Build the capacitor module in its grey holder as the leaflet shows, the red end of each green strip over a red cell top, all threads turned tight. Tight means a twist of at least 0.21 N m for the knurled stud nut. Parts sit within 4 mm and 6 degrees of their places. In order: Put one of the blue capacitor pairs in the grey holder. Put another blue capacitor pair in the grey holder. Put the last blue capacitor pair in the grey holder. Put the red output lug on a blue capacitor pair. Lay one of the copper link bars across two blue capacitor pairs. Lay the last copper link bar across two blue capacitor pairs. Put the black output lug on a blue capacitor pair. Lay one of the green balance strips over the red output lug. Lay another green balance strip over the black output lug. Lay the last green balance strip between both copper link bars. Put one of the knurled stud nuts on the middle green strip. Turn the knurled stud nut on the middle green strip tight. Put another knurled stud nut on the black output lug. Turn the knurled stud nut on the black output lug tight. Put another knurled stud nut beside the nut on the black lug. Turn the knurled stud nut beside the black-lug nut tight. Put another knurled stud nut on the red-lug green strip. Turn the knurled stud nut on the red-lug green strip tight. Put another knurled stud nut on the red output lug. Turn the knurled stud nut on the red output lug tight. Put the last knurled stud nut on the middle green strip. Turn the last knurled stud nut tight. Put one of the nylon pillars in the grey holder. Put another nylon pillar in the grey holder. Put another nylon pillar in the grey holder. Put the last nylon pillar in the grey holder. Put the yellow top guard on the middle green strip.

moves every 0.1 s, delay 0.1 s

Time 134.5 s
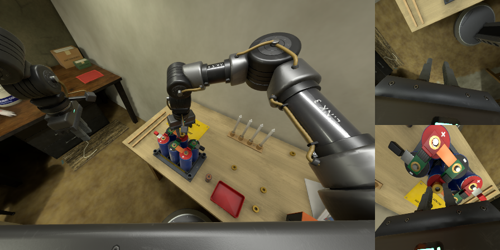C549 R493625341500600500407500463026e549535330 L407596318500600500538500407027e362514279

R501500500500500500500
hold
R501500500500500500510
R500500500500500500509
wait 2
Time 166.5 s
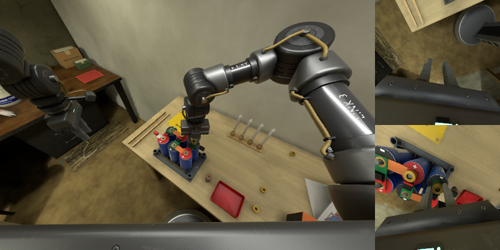C549 R507625331500600501599500485027e563531331 L407596317500600500538500407027e362514278

R500500498499564500500e498497499
R500500498500564500500
R499500499500564500500e499500500
R499500499500564500500e499499500
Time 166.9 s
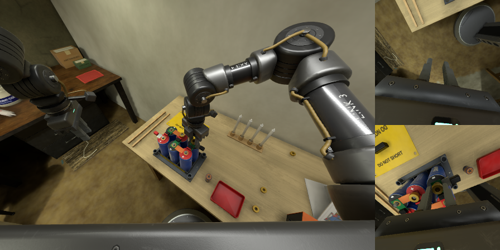C549 R507624331501600501550500413027e562531331 L407596317500600500538500407027e362514278

R499500499500564501500
R499500499500564501500e502504501
R499500499500564500500e498496499
R499500499500564500500
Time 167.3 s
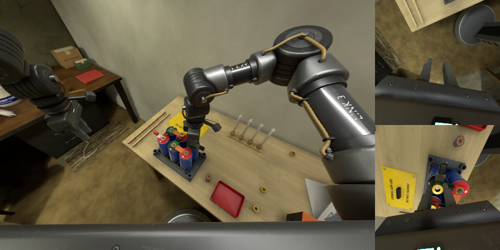C549 R507625331500600500465500406027e562531331 L406596318500600500538500407027e362514278

R499500499500561500500
R499500500500540500500
R500500500500516501500
hold
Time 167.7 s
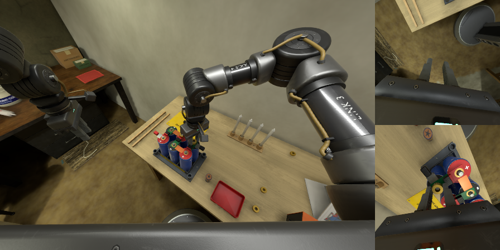C549 R507625331501600500414500449027e563533331 L406596317500600500538500407027e362514278

hold
R500500500500500500500
hold
R500500500500500500510
R500500500500500500508
hold
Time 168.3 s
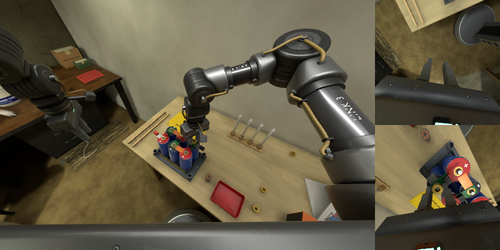C549 R507625331500600500413500450027e563533332 L406596318500600500538500407027e362514279

hold
hold
hold
R500500500500487500500e498494499
R500499500500463500500
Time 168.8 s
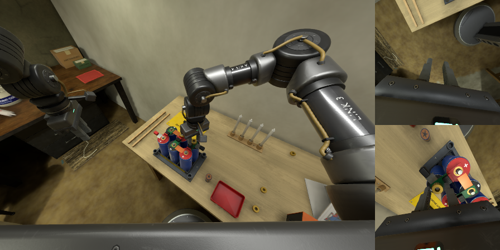C549 R507625331500600500414500449035e563532331 L407596318500600500538500407027e362514279

R500499500500444500500
R500499499500438500500e496489497
R500500499500437500500
R500500500500436500500
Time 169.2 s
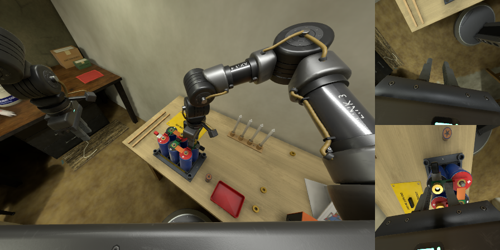C549 R507625331500600500471500404035e562528330 L407596317500600500538500407027e362514279

R500500500500435500500e495490497
R500500500500436500500
R500499500500436500500e494487496
R500500499500437500500
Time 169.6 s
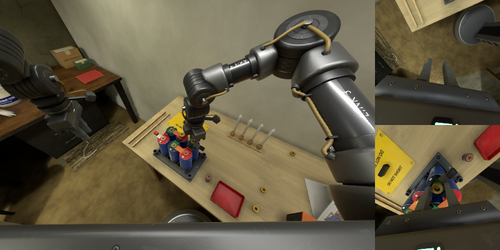C549 R507625331500600500557500417035e560524329 L407596318500600500538500407027e362514279

R501499500500437500500
R501500500500437500500e494488495
R501500500500436500500
R500500500500436500500
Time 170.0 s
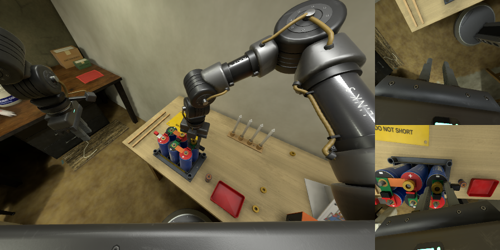C549 R507625331500600500600500491035e557519327 L406596317500600500538500407027e362514279

R500499500500437500500e493489495
R500499500500436500500
R500500500500435500500
R500500500500435500500e492489494
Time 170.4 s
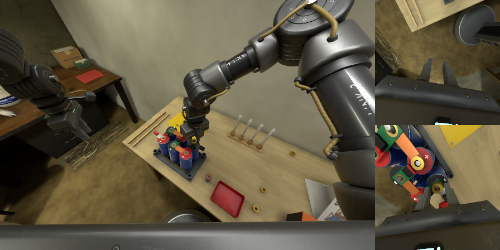C549 R507624331500600500570500571035e555515325 L407596318500600500538500407027e362514279

R500500500499436500500
R500499500499436500500e497496498
R500500500500436500500
R500500500500437500500e500499500
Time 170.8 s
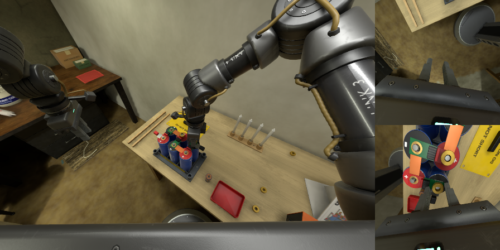C549 R507624331500600500488500599035e553513324 L407596318500600500538500407027e362514279

R501500500500436500500e501501501
R500500500499436500500
R500500500500437500500
R500500500500436500500
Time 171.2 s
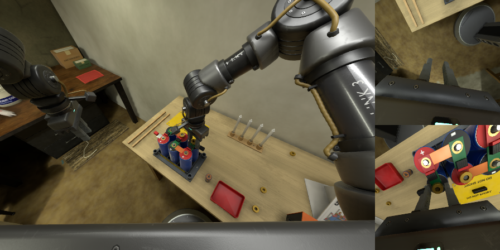C549 R507625331500600500416501554035e552512323 L406596318500600500538500407027e362514279

R500499499500449500500
R501500499500473500500
hold
hold
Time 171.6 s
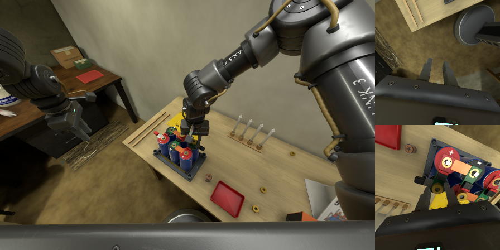C549 R507625331500600500400500500035e551510322 L407597318500600500538500407027e362514279

hold
R500500500499500500465
hold
R500500500500500500500
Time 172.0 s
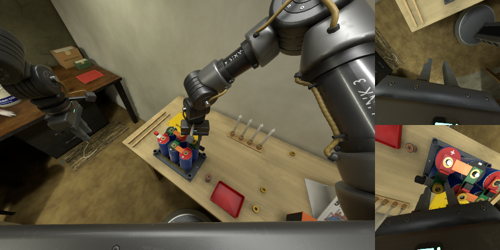C549 R507625331500600500400500500028e551511322 L407596318500600500538500407027e362514279

hold
R500500500500504500500
R500500500500524500500e501502501
R500500501500547500500
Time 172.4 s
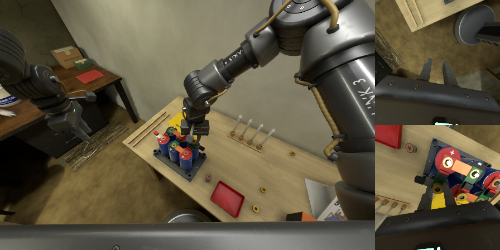C549 R507625331500600500400500504027e551511323 L407596318500600500538500407027e362514279

R500500501500560500500
R500500501500563500500
R500500500501562500500e507509505
R501500500501562500500
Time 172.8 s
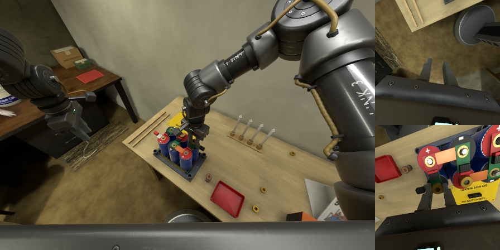C549 R507625331500600500434500576027e554515325 L407596318500600500538500407027e362514279

R501500500500563500500
R501500500500564500500
R501500500500563500500e506510504
R501500500500563500500
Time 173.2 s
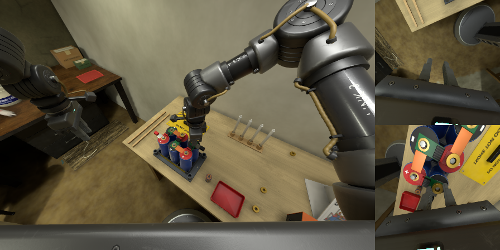C549 R507625331500600500516500599027e557519327 L407596318500600500538500407027e362514279

R501500500500562500500
R500500499500563499500e504509504
R500500499500563499500
R500500499500562500500
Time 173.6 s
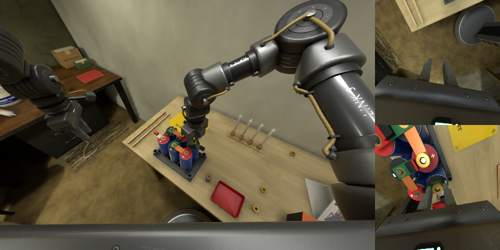C549 R507625331500600500586500552027e559523329 L407596318500600500538500407027e362514279

R500500499500563500500
R500500499500562500500e505510503
R500500499500563500500
R500500499500563500500
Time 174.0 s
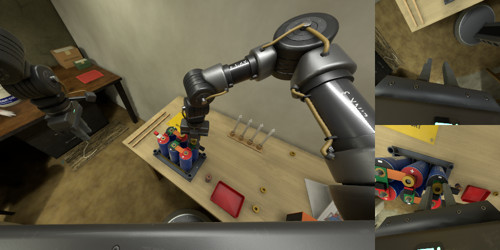C549 R507625331500600500595500469027e561528330 L406596317500600500538500407027e362514278

R500500499500563500500e503508502
R500500499500563500500
R499500499500563500500
R499500499500563500500e500500500
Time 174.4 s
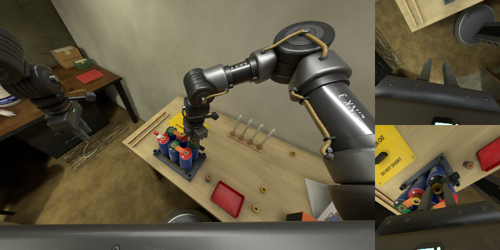C549 R507625331500600500537500407027e563532331 L406596318500600500538500407027e362514279

R499500500500562500500
R499500500500562500500e502503501
R499500500501562500500e501503501
R500500500501559500500e499496499
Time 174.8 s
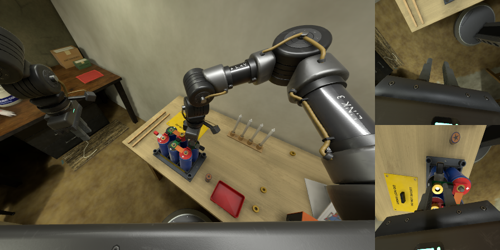C549 R507625331500600500453500412026e563532331 L406596318500600500538500407027e362514279

R500500500500540500500
hold
R500500500500503500500
hold
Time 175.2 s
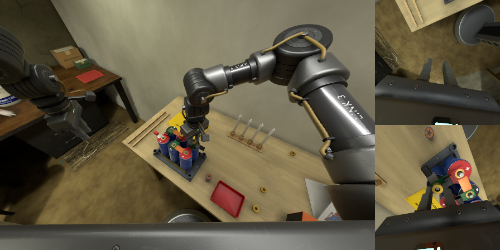C549 R507625331500600500419500442026e562531331 L407596318500600500538500407027e362514279

hold
R500500500500500500510
R500500500500500500509
hold
hold
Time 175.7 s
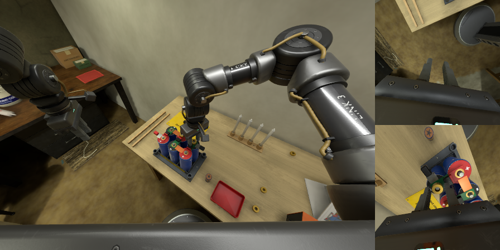C549 R507625331500600500419500442036e562531331 L407596318500600500538500407027e362514279

R500499500500487500500
R500499500500464500500e497491498
R500499500500445500500
R500499499500438500500
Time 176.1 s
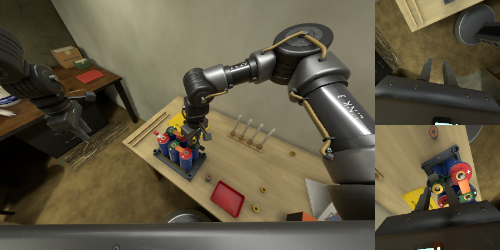C549 R507625331500600500440500420035e561529330 L406596318500600500538500407027e362514279

R500499500500437500500e496489497
R500499500500436500500
R500500500500436500500e495487496
R500500499499437500500
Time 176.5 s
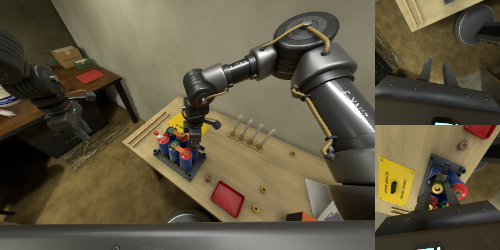C549 R507625331500600500523500403035e560525329 L407596318500600500538500407027e362514279

R500500500499437500500
R500499500500437500500e495488496
R501500500500438500500
R501499500500437500500
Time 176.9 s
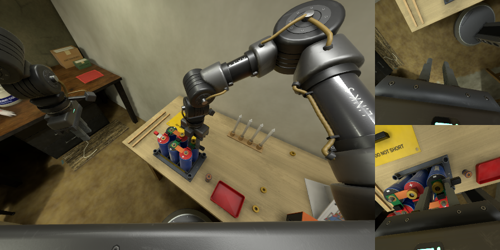C549 R507625331501600500589500455035e558520328 L407596318500600500538500407027e362514279

R500500500499437500500e494489495
R500500500500437501500
R500500500500437501500
R500500500500437500500e492488494
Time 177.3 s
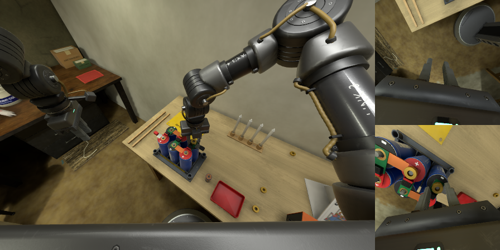C549 R507625331500600500592500539035e556516326 L407596318500600500538500407027e362514279

R500499500500438500500
R500500500500438500500
R500500500500437500500e500498500
R500500500500437500500
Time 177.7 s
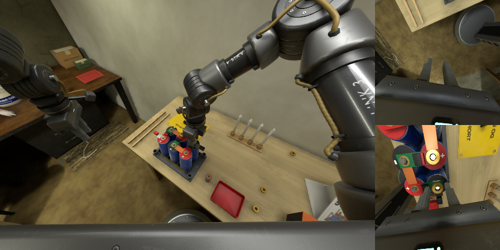C549 R507625331500600500529500596035e553513324 L407596318500600500538500407027e362514279

R500500500499437500500e502501501
R501500500499437500500
R500500499500437500500e500499499
R500499500500438500500e501501501
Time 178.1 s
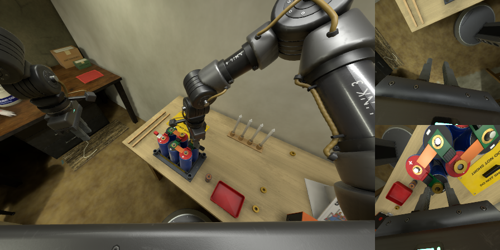C549 R507625331500600500445500584035e552512324 L406596317500600500538500407027e362514278

R500500500500437500500
R501500500500437500500
R501500500500450500500
R500499500500474500500
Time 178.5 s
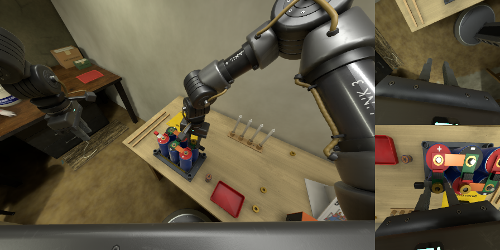C549 R507625331500600500401500513035e551511323 L406596318500600500538500407027e362514279

R500500500500492500500
hold
hold
R500500499500500500465
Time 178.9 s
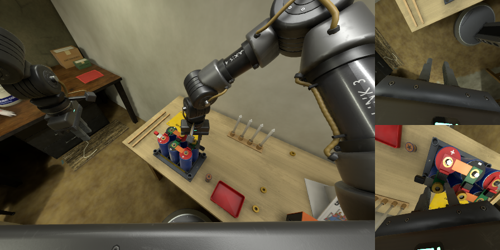C549 R507625331500600500400500499035e551511323 L407596318500600500538500407027e362514279

hold
hold
hold
R500499500500504500500
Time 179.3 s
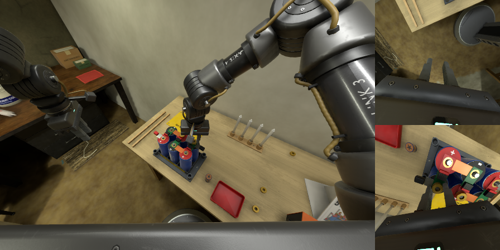C549 R507625331500600500400500499027e551511323 L407596318500600500538500407027e362514279

R500500500500525500500
R500500500500547500500
R500500500500560500500
R500500500500562500500e507509505
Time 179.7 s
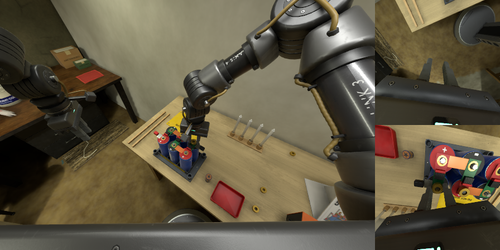C549 R507625331500600500408500540027e553514325 L407596318500600500538500407027e362514279

R500500500500563500500
R500500500500563500500
R500500500500563500500
R501500500500564500500e507509504
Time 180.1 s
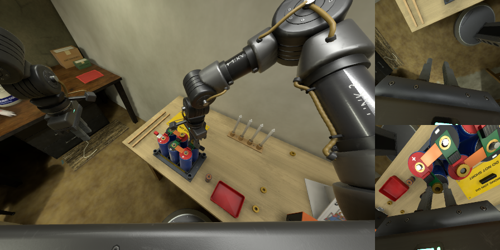C549 R507625331501600500471500596027e556519327 L407596318500600500538500407027e362514279

R501500500501564500500
R501500499501563500500
R501500499500563500500
R500500499500563500500e505510504
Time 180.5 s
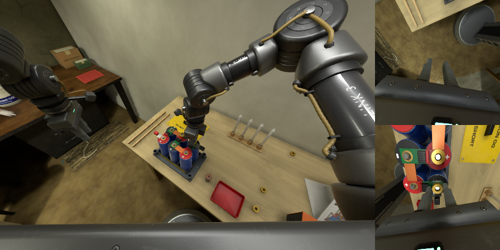C549 R507625331500600500556500583027e559523329 L407596318500600500538500407027e362514279

R500500499500562500500
R500500499500563500500
R500500499500563500500
R500500499500564500500e503509502
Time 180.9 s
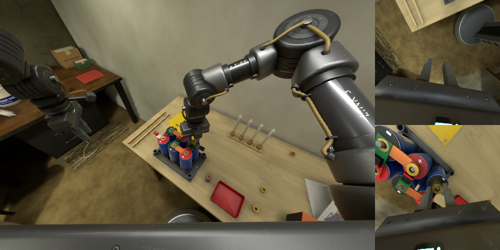C549 R507625331500600500599500511027e561528330 L407596318500600500538500407027e362514279

R500500499500563500500
R500500499500563500500
R500500499500562500500
R500500499500563500500e502507502
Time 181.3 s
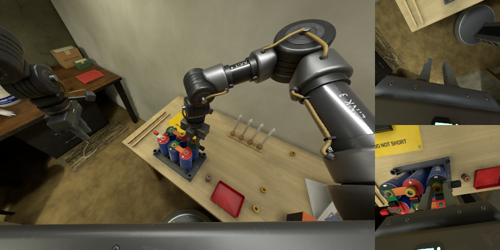C549 R507625331500600500572500431027e563531331 L407596318500600500538500407027e362514278

R499500499500563500500e499498500
R499500499500563500500e498496499
R499500500500562500500
R499500500500562500500e500499500
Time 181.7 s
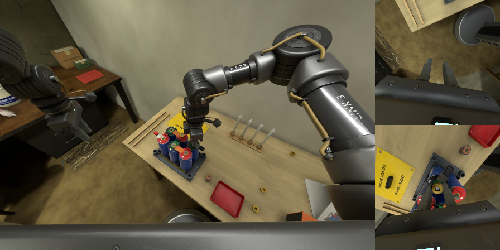C549 R507625331501600500493500400027e562532331 L406596318500600500538500407027e362514279

R500500500501562500500
R500500500501560500500e500501500
R500500500500540500500
R500500500500516500500
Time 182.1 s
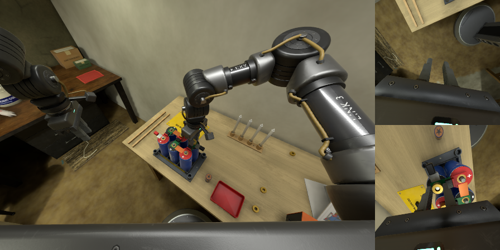C549 R507625331500600500422500437027e562532331 L406596317500600500538500407027e362514279

hold
hold
R500500500500500500510
R500500500500500500508
hold
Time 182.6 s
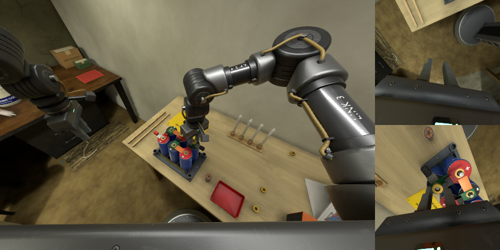C549 R507625331500600500418500443027e563532331 L407596318500600500538500407027e362514279

hold
R500500500500496500500
R500499500500477500500
R500499500500456500500
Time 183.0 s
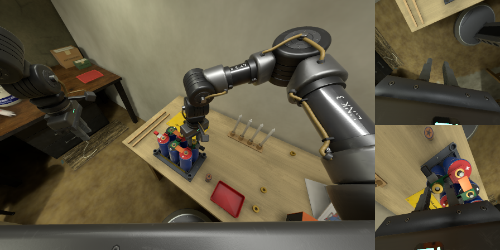C549 R507625331500600500421500439035e562532331 L407596318500600500538500407027e362514279

R500499499500444500500
R500500499500441500500e496488497
R500500500500441500500
R501500500500441500500
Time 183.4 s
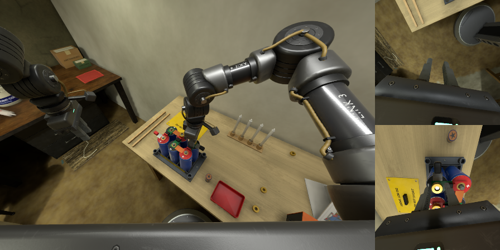C549 R507625331500600500484500401035e561528330 L407596318500600500538500407027e362514279

R500500500499441500500
R500499500500441500500e496489497
R500499500500441500500
R500500500500441500500e495488496
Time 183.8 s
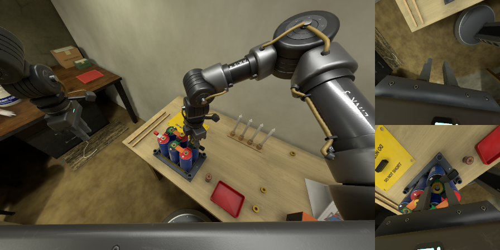C549 R507625331500600500562500421035e559524329 L407596318500600500538500407027e362514279

R500500500500441500500
R500500500500441500500
R501500500500441500500e495489496
R501500500499442500500
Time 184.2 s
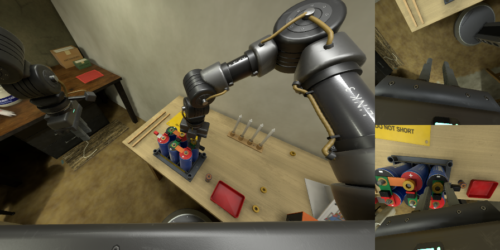C549 R507625331500600500600500492035e557520328 L407596318500600500538500407027e362514279

R500499499499441500500
R500499499500440500500e493489495
R500500500500441500500
R500500500500445500500
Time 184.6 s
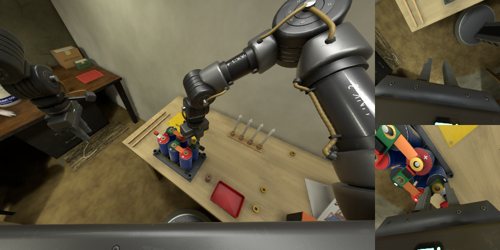C549 R507625331501600500574499567035e555516326 L407596318500600500538500407027e362514279

R500500500500464500500
hold
hold
R501500500500500500500
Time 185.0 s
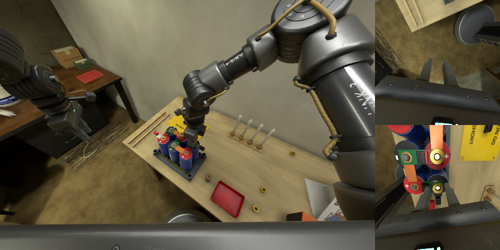C549 R507625331501600500540499592035e554515325 L407596318500600500538500407027e362514279

hold
R500500500
R500500500500500500465
hold
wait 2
